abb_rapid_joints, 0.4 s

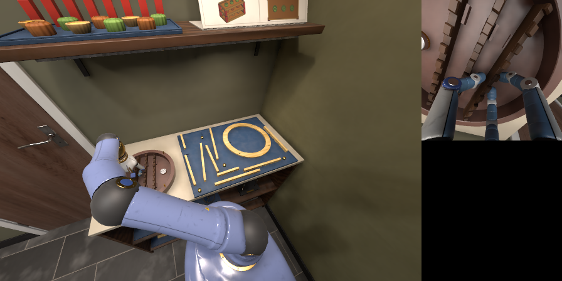R joints -70 59 -55 74 48 70 -72, 489 370 884, 1 0 -100, 9 100 0, 26, tips 0 -21 147, 18 11 146, -18 10 147. Torso joints 507. Base. Camera 15 125 1531, 65 -23 -73, -33 -94 0
MoveAbsJ [-70.2,59.3,-55.1,74.4,48.2,70.0,-71.5], vmax, fine, tool0;
g_MoveTo 25.9;
Set_thumb [0.0,-21.3,146.5];
Set_index [18.1,10.8,146.5];
Set_middle [-17.6,10.5,146.9];
Set_torso [506.9];
Set_base [0.0,0.0,0.0];

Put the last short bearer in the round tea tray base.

g_MoveTo 14.6;
Set_thumb [0.0,-15.1,146.5];
Set_index [14.1,7.8,146.5];
Set_middle [-12.6,7.5,146.9];
Set_base [0.0,0.2,0.0];
